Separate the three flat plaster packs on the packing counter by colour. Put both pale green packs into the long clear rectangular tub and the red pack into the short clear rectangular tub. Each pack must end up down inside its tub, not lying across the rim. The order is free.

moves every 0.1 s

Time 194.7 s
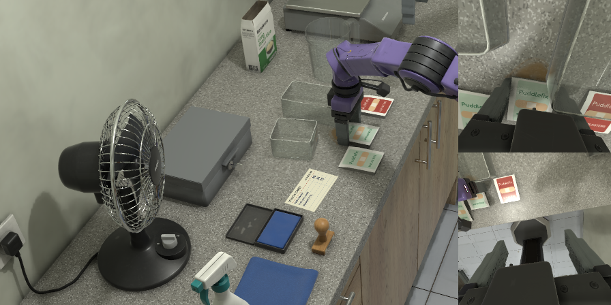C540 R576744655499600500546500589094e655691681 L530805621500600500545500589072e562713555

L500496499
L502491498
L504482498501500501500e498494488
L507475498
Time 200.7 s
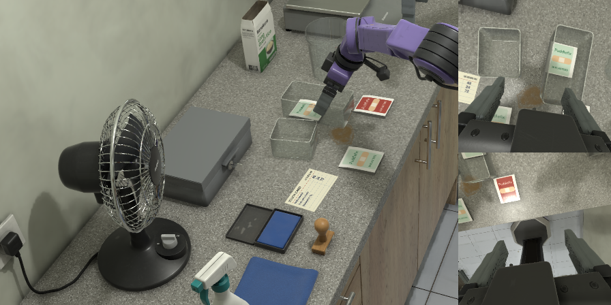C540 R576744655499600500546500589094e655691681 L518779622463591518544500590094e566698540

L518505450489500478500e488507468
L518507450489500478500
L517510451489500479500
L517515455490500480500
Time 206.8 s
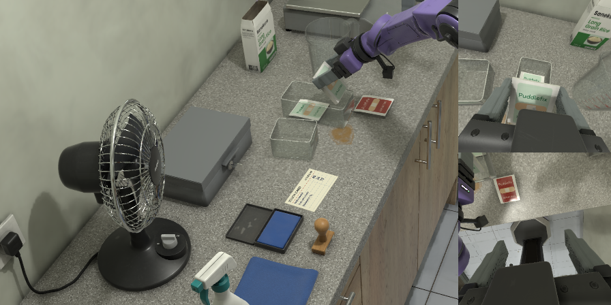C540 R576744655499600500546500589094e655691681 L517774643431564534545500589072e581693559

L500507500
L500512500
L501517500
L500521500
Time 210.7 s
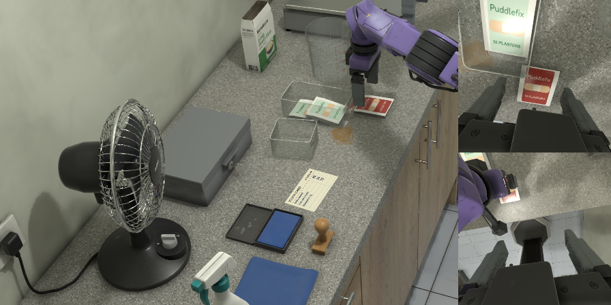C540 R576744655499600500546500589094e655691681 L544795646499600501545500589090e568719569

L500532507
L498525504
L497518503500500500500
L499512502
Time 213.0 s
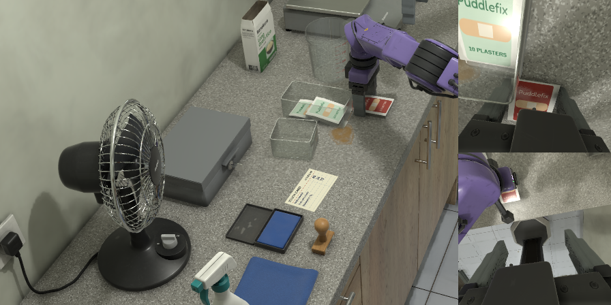C540 R576744655499600500546500589094e655691681 L544805648500600500546500589072e569726573

L505479495e497485491
L507471493e498479486
L506464490500499501500e498475484
L504460488501499502500
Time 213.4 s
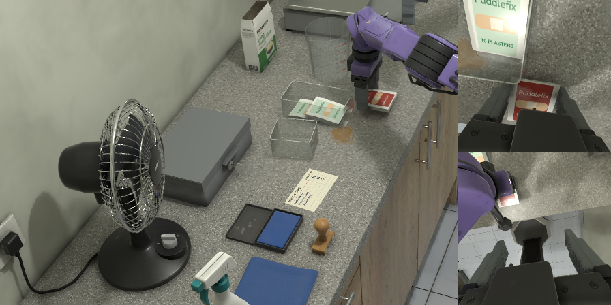C540 R576744655499600500546500589094e655691681 L545797646499600501545500589072e568720569

L500457485501499503500
L494457483502499504500
L486461479503498507500
L478466475505498510500
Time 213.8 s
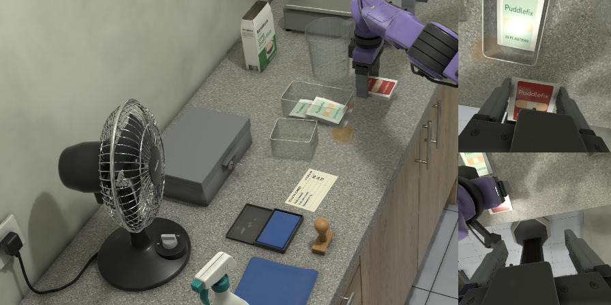C540 R576744655499600500546500589094e655691681 L544784641494600503544500590072e568710562

L471473473506497513500e499471464
L466478472507496515500e499474464
L463483472507496517500e500478465
L461486472507496518500
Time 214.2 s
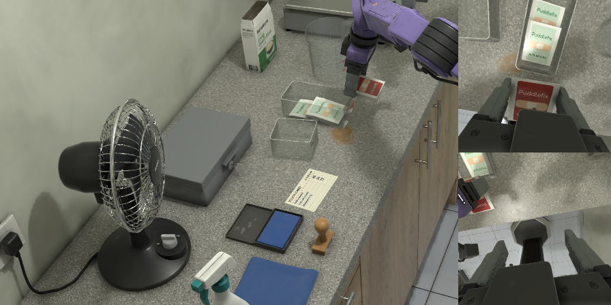C540 R576744655499600500546500589094e655691681 L534777633479597509541500591072e568701551

L460487473508496519500
L459488474508496519500
L458489475508496519500
L456489476507496519500e505488480
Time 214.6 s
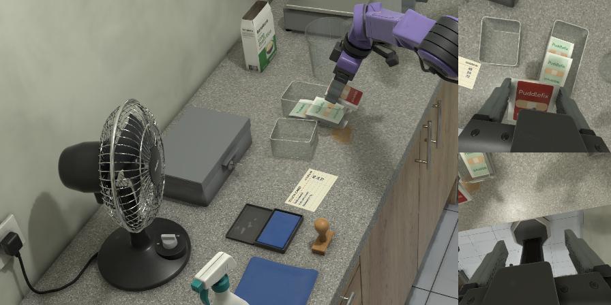C540 R576744655499600500546500589094e655691681 L522774625459590516537500593072e570695542

L455490478507496519500
L453490479507496520500
L453493481507496520500
L454496482507496520500e505495501
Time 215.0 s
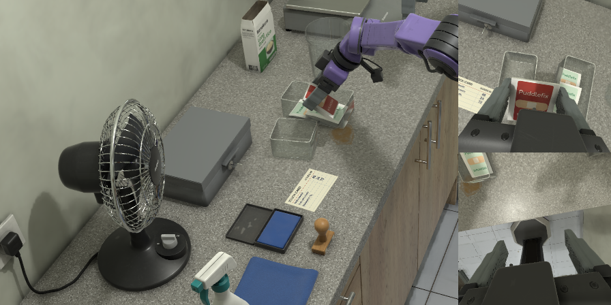C540 R575744655499600500546500589094e655691681 L507771618441578520532500595072e571692539

L459502485506497517500e503498506
L466508488505498514500e500502509
L476513493503499510500e499504510
L486514496502499506500
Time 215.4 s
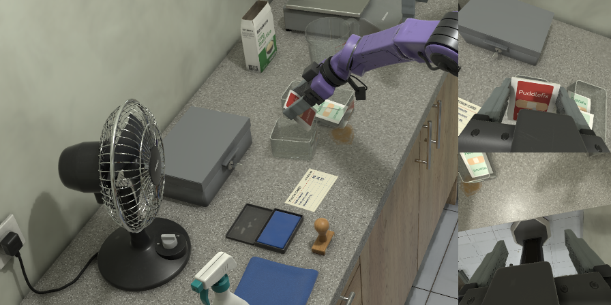C540 R575744655499600500546500589094e655691681 L495773614429566522530500596072e572692541

L493510499
hold
hold
hold
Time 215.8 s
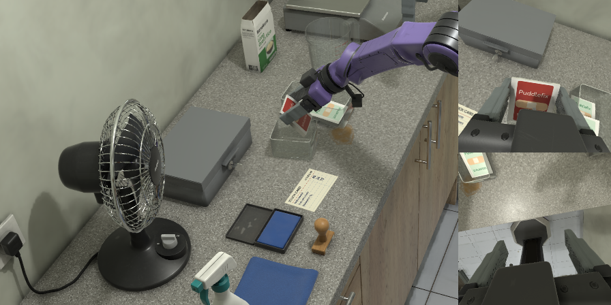C540 R576744655499600500546500589094e655691681 L494775613427564522529500596072e571693542

hold
L500503500
L500507500
L501512500
L501515499
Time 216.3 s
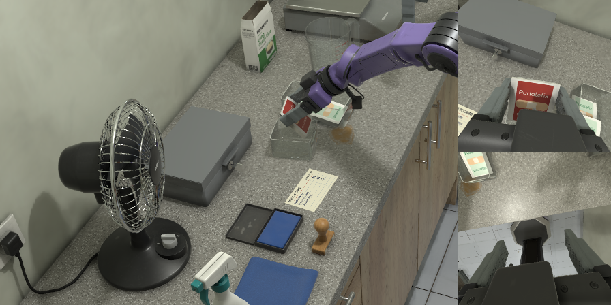C540 R576744655499600500546500589094e655691681 L494777613427564522529500596072e571694543

L501519499
L500521499
L501521500
L501518500
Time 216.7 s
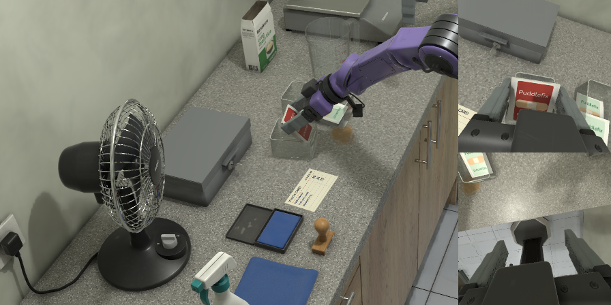C540 R576744655499600500546500589094e655691681 L494782613427564522529500596072e569696545

L501514500
L501511500
hold
L500503500
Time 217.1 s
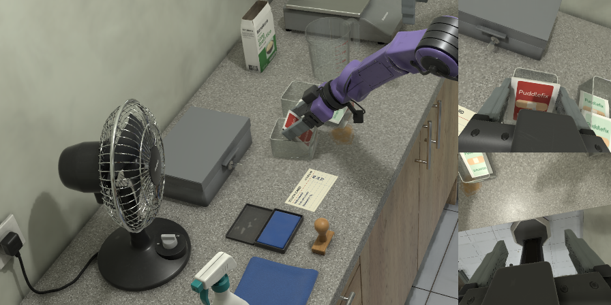C540 R576744655499600500546500589094e655691681 L494787613427564522529500596072e568698547

hold
hold
hold
L500500500500500500522
hold
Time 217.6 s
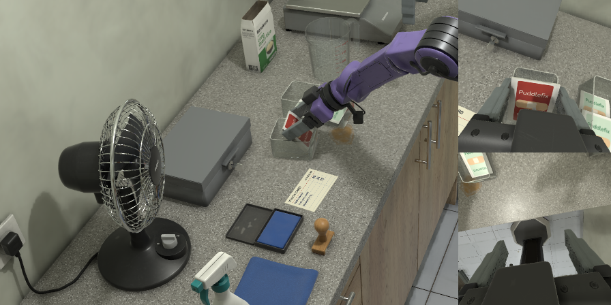C540 R576744655499600500546500589094e655691681 L494787613427564522529500596074e568698547

hold
hold
hold
hold
L503494498500500499500
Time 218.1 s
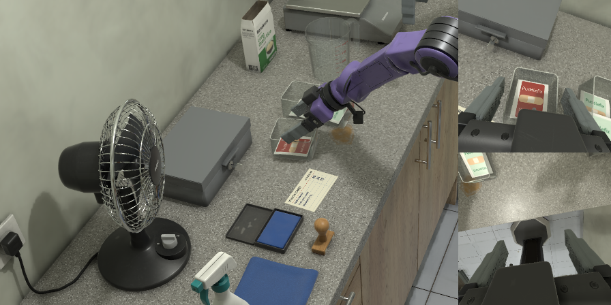C540 R576744655499600500546500589094e655691681 L494787613427564522529500596094e568698547

L506488496499500498500
L511479491499501496500
L514472487498502493500e509481474
L518465481497503491500e509480463
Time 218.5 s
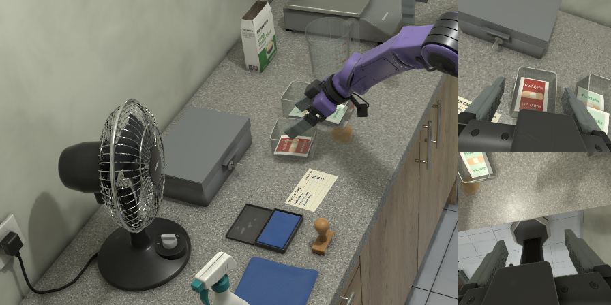C540 R576744656499600500546500589094e655691681 L497781610430568522530500595094e571694543

L521461477495503488500e508482454
L524460474495504486500
L527461472494504485500
L529462471494505484500
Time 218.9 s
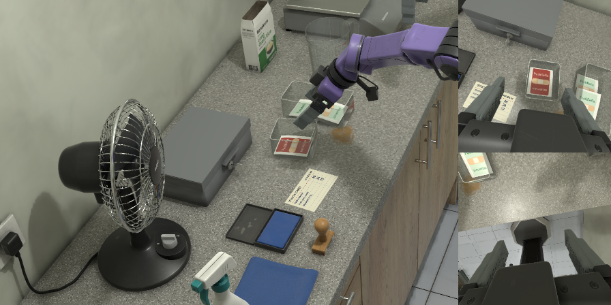C540 R575744655499600500546500589094e655691681 L504769602441578521533501594094e573689528

L529463471494505483500
L527467472494505484500e504501458
L524472475495504485500e504502466
L519478479495503488500e503503475
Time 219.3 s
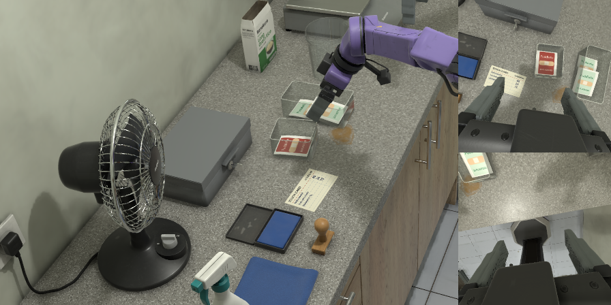C540 R576744655499600500546500589094e655691681 L513758594455587519538500593094e575688515

L513484484496502491500e503502484
L508490490
L504495495
hold
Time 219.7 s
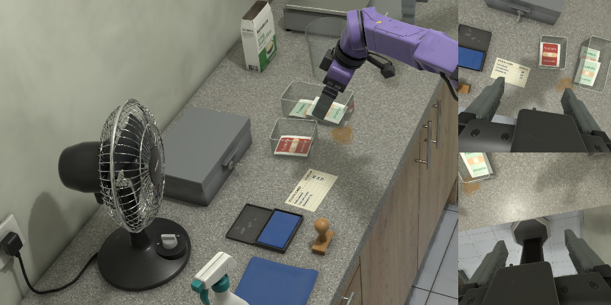C540 R576744655499600500546500589094e655691681 L515755591460590517539500592094e576689511

L501499499500500499500
hold
hold
hold
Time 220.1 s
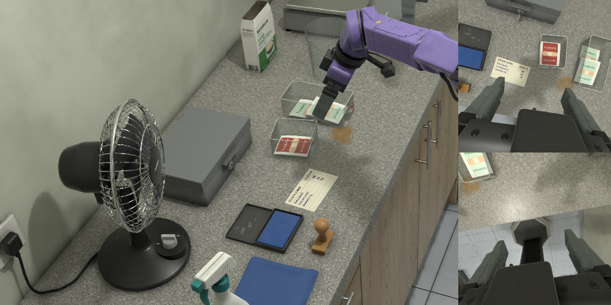C540 R575744655499600500546500589094e655691681 L515755591461591517539500592094e576689510

hold
hold
hold
hold
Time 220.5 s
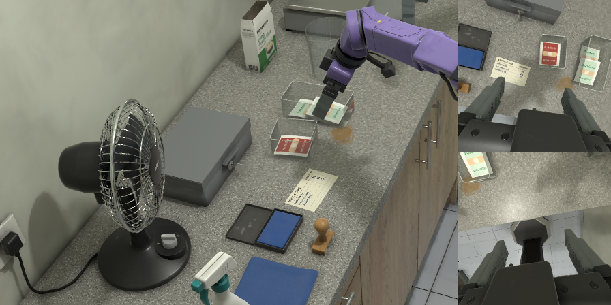C540 R576744655499600500546500589094e655691681 L515755591461591517539500592094e576689510

hold
hold
hold
hold
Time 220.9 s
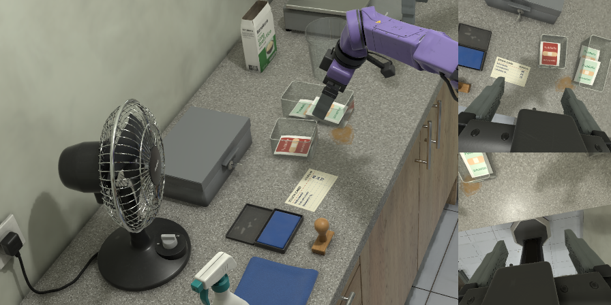C540 R576744655499600500546500589094e655691681 L515755591461591517539500592094e576689510

done
